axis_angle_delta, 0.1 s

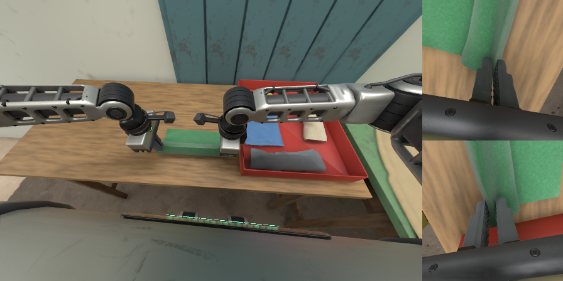R 336 -18 855, 6 6 -100, 100 3 6, 11. L 329 202 855, 6 -9 -99, -100 -3 -6, 5. Base. Head 5 58. Camera 109 6 1270, 53 5 -85, 9 -100 0

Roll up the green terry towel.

right position: 1.3 -0.2 0.0; rotation: -0.09 1.00 0.00 5.0; gripper: 0.8
left position: 1.4 0.2 0.0; rotation: 0.11 0.99 0.00 5.1; gripper: 0.4
base: 0.0 0.0 0.0
